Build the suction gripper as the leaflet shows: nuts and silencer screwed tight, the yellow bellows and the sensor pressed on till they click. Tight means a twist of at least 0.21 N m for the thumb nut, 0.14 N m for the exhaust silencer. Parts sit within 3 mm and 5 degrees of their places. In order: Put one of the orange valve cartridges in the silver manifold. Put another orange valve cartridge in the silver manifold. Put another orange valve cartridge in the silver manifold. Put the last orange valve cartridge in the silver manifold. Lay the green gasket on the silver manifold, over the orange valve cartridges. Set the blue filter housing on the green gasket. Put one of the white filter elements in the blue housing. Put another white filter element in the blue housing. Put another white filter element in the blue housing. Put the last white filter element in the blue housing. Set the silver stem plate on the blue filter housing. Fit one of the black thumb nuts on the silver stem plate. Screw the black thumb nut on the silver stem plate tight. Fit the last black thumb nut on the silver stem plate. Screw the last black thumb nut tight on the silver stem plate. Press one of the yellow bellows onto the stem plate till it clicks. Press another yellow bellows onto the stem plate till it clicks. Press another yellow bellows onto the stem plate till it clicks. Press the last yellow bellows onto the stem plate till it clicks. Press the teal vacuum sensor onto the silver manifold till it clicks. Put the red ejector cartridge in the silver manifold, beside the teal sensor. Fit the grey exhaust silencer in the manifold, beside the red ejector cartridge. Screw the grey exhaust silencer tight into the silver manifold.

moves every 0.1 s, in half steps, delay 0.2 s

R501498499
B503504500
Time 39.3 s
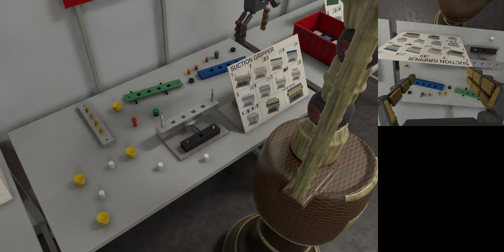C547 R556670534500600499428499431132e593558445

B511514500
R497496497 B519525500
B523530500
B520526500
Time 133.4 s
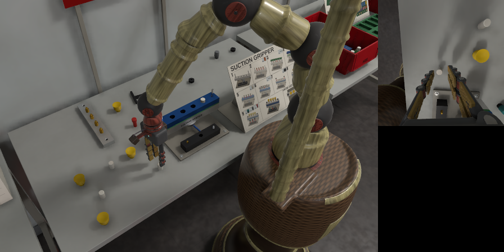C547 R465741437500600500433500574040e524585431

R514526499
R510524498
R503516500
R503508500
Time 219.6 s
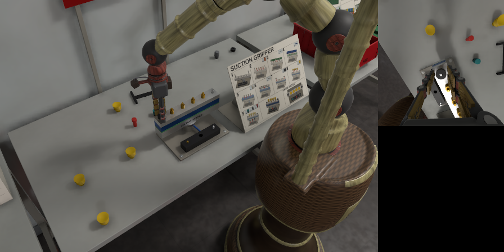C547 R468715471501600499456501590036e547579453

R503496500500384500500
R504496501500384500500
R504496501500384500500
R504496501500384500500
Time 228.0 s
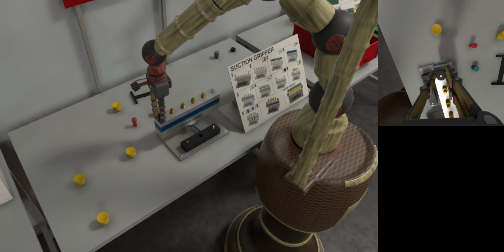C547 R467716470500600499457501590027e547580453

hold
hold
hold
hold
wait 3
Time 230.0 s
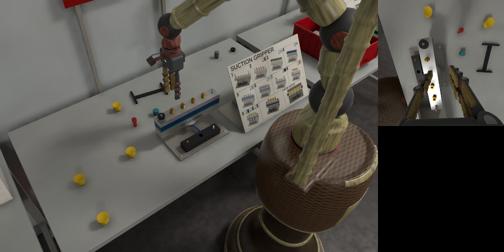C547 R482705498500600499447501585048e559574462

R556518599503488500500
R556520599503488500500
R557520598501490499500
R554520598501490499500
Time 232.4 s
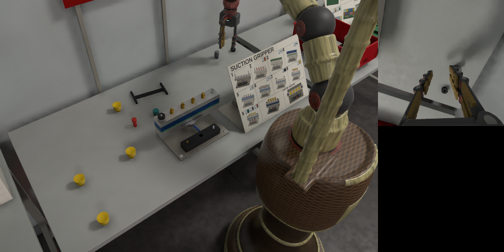C547 R546732621500600499413501549048e576616531

R544522580503490500500
R536526565503492500500
R523524540503494500500
R514518521
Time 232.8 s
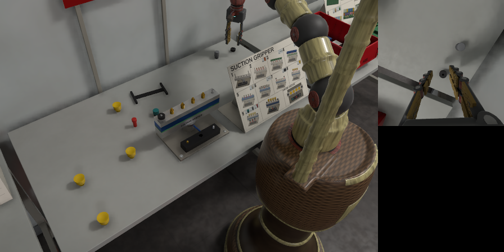C547 R555737638500600499409500543048e581634542

R505508507
R501500501
hold
hold
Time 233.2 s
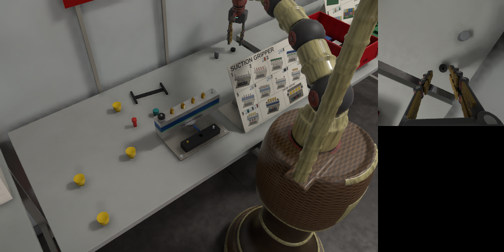C547 R557740642500600499409500541048e581640544

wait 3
R498494493
R495494490
hold
hold
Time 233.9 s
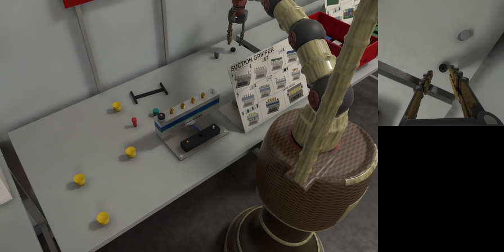C547 R557740642500600500409500541048e581639544

hold
R501496496
hold
hold
R500500497500500500492
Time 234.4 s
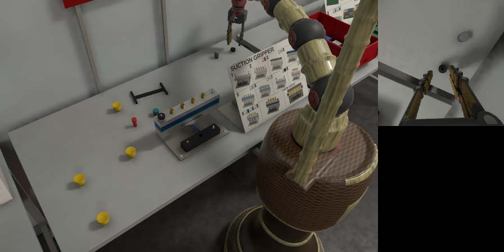C547 R556740641500600500409500541048e581639543

R499506499
R496524499
R493536499
R497542497
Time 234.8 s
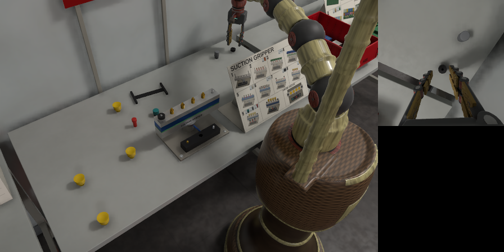C547 R556743642500600499409500541047e581642544

R500534497
R501520496
R500506494
hold
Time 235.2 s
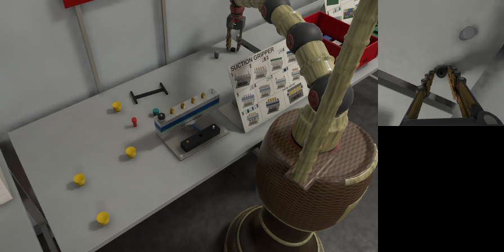C547 R556751642500600499409500541040e580648545

hold
R501496496
hold
hold
hold
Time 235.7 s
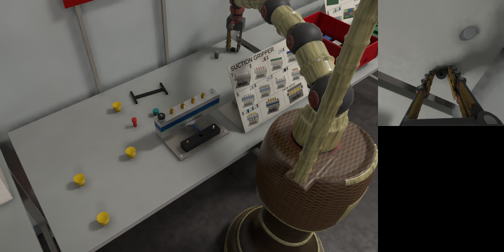C547 R555751642500600500409500541040e580648545

R501494496501498501480
hold
R501494496500500500500
R500496494
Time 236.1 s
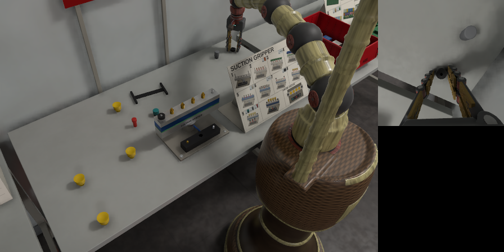C547 R556751642500600500409500541040e581647545

hold
hold
hold
hold
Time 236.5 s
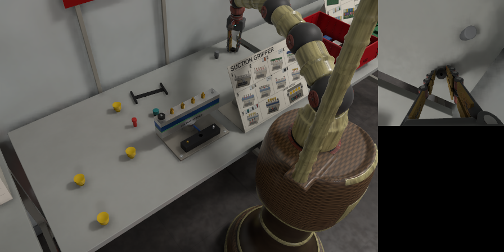C547 R555751642500600500409500541029e580647545

hold
hold
R501494496
R500490494
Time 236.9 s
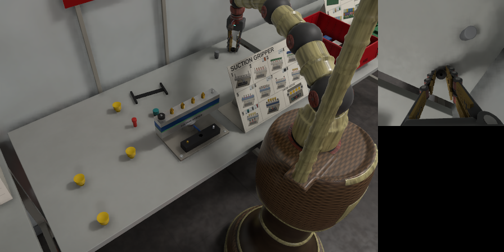C547 R556751642500600500409500541027e580647545

R498476493501498499500
R497456489501496499500
R492444474500488500500
R485442451500474500500
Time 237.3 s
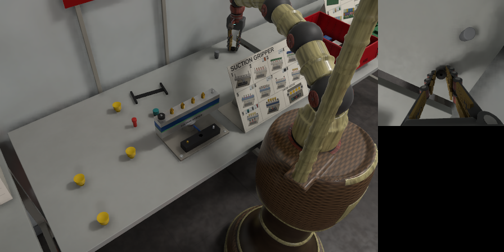C547 R555747642500600500408500540027e580643544

R474450431500462500500
R463458421500456500500
R456466417497454500500
R454472420497452500500
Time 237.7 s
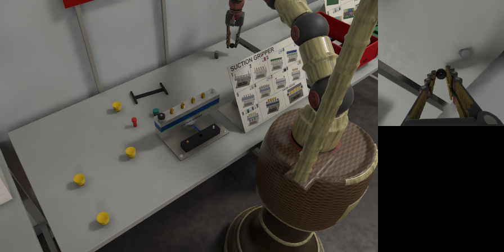C547 R550738630500600501401500517027e578624536

R448474423497452500500
R445474423499454499500
R442472424499454499500
R442470424499454499500
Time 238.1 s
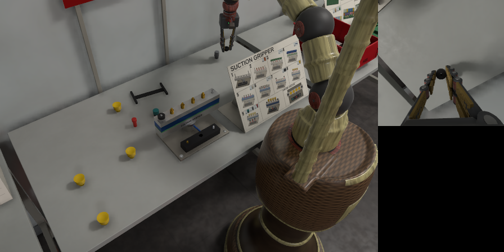C547 R540733614500600501401500483027e573612527

R442472424497454500500
R441472425499454501500
R442474426499454501500
R442472426500454500500
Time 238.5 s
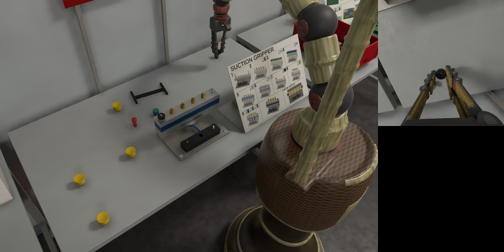C547 R528728599500600501412500452027e568603517

R444474425499454499500
R445474423499454499500
R446474422497452500500
R451472420499452501500
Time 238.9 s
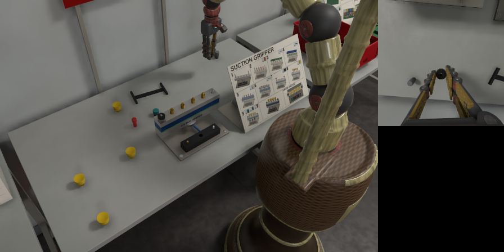C547 R516723583500600501433501426027e563596508

R458472419499452501500
R462472417499452501500
R469474415499452499500
R473474414499452499500
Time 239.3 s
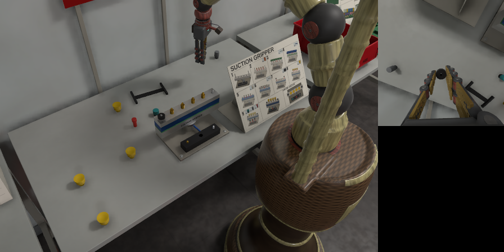C547 R507718567500600501462500407027e561589498

R483474412497452500500
R493474410497452500500
R502474408497452500500
R511472407499454499500
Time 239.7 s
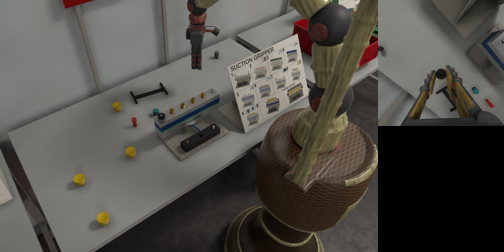C547 R503714549500600500496500400027e562582486

R521472408499456499500
R531474409497456500500
R538476410497458500500
R545474414497460500500
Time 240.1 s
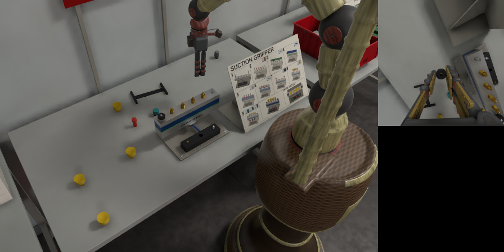C547 R506709529500600501529500404027e568574474

R548478420499464499500
R547488430499470499500
R537500447499478499500
R527508468497486500500
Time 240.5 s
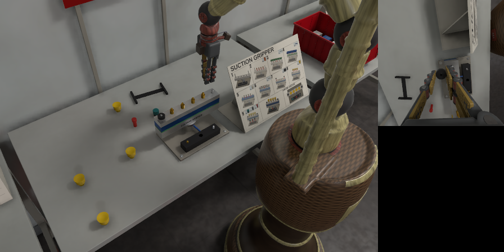C547 R515705513500600501553501415027e577568462

R515508484497492500500
R508506494
R506500497
hold
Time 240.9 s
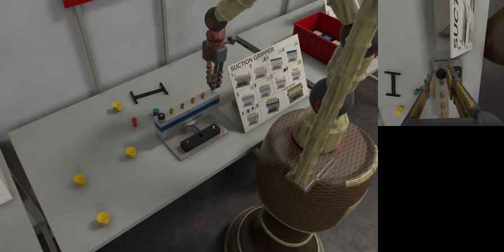C547 R518707508500600499559500419027e579567460

hold
hold
R503498500
hold
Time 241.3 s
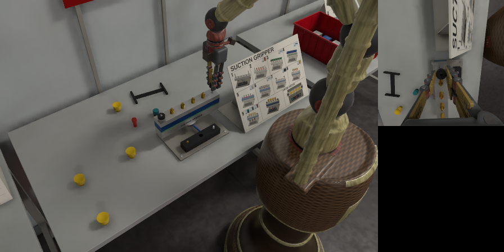C547 R519707508500600500558500419027e580567460

hold
R506498503
hold
R506498503
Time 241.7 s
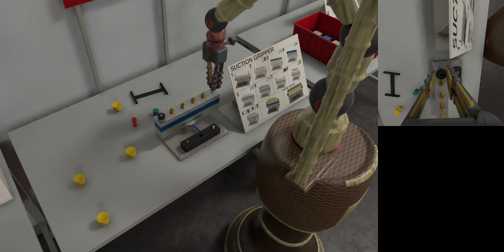C547 R519707508500600499558500419027e579567460

hold
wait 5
R501500501
R501504501
R501508501
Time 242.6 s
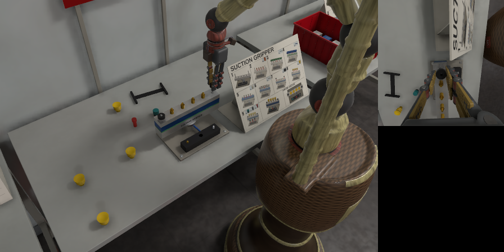C547 R519707508500600499558500419027e579567460

R501508501
R504508501
R506508500
R504508498
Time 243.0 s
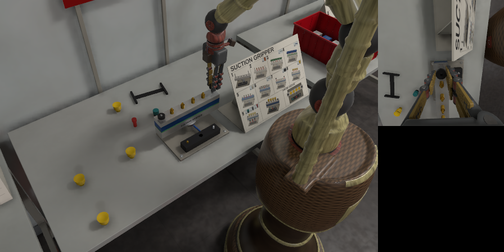C547 R519710509500600499558500419027e578568461

R503506500
R503508500
R503508500
R503508500
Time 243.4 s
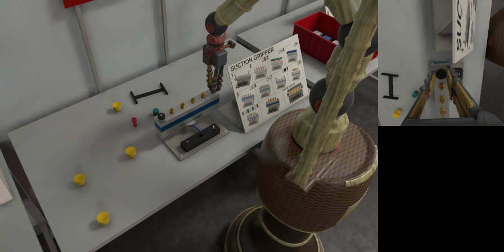C547 R519712509500600500558500419027e577569462

R503506500
R503506500
hold
hold
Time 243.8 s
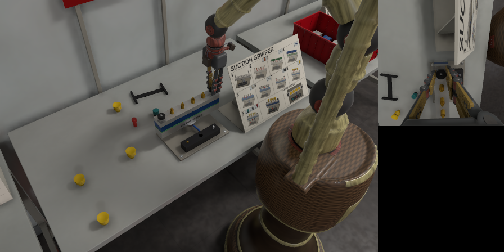C547 R519714509500600500558500419027e576570463

R503502500500542500500
R503502500500584500500
R504502498500606500500
R504502498500608500500
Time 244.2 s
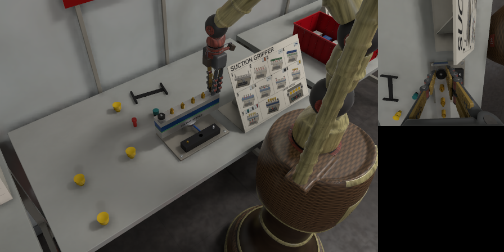C547 R519714509500600500542500409027e576570463

R504502498500608500500
R504502498500608500500
R504502498500608500500
R501502499500608500500
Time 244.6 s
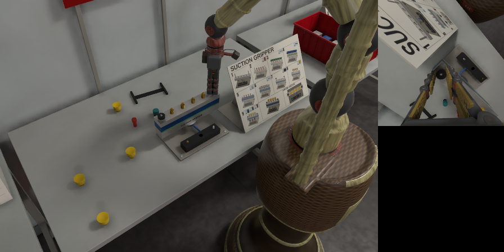C547 R519714509500600500469500405027e576570463

R501502499500608500500
R501502499501608501500
R501502499501608501500
R501502499501608501500
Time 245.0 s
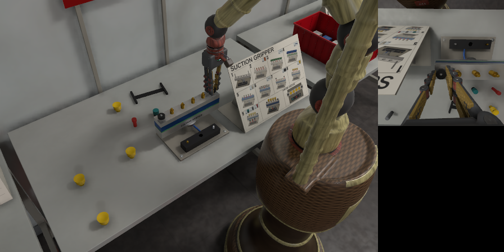C547 R519714509500600499412500453027e576570463

R501502499500608500500
R501502499500608500500
R501502499500608500500
R501502499501608501500
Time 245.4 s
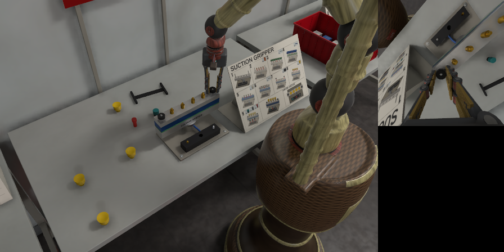C547 R519714508500600500404500527027e576570463

R500502500501608501500
R500502500501608501500
R501502501500608503500
R501502501500608503500
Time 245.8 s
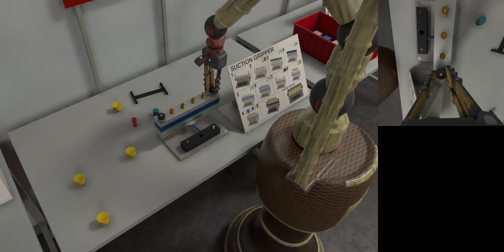C547 R519714508501600500449500586027e576570463

R501502501501608501500
R501502501500602500500
R501502501500566500500
hold
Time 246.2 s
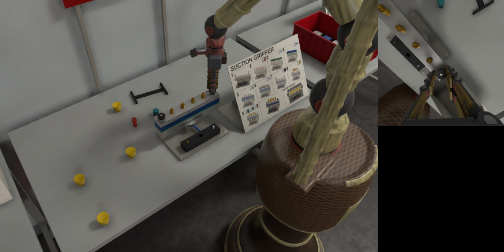C547 R519714508500600500522500597027e576570463

R503502500501506501500
hold
hold
R503496500
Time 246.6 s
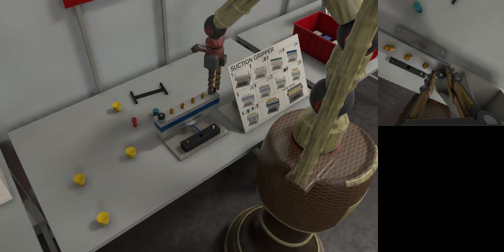C547 R519714508500600500542500591027e576570463

hold
hold
hold
R503496500500500500510
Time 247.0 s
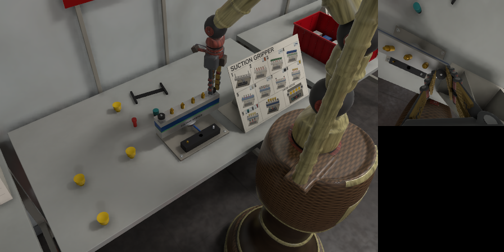C547 R519714508500600500542500591027e576570463

R503496500500500500509
hold
hold
hold
hold
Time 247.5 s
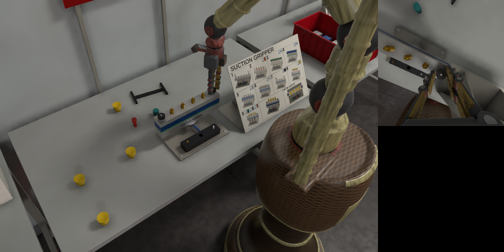C547 R519714509500600500542500591036e576570463

R503498500500496500500
R503500500500462500500
R503502500499420501500
R504502501499392501500
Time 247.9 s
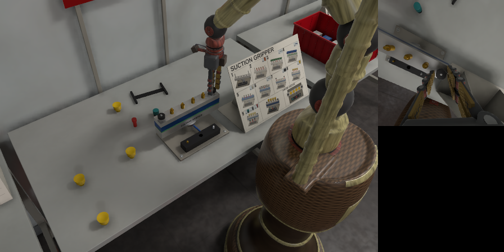C547 R518714509501600500533500595036e576570463

R504500501500386500500
R503498500500384500500
R504496498500384500500
R504496501500384500500
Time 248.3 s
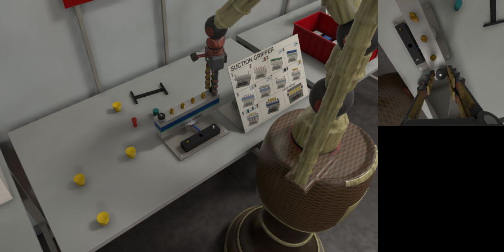C547 R519715509500600500456500590036e576570463

R504496501500384500500
R503496500500384500500
R503498500500386500500
R503498500500386500500
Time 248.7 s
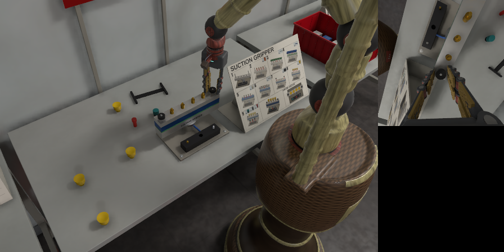C547 R519714509500600500404500528036e576570463

R504498501500384500500
R501496501500384500500
R501496501500384500500
R501496501501384499500
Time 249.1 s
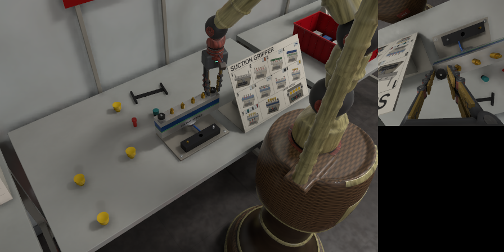C547 R519715509500600500414500449036e576570463

R503498500501384499500
R503498500500386500500
R503498500500386500500
R503496500500384500500
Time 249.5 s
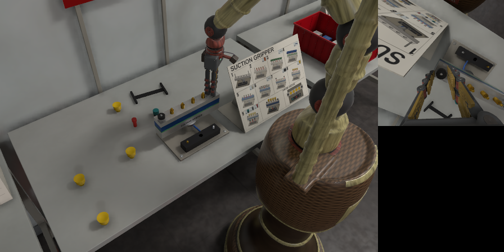C547 R519715509500600500479500402036e575570463

R503496500500384500500
R503496500500384500500
R503498500500384500500
R501498499500384500500
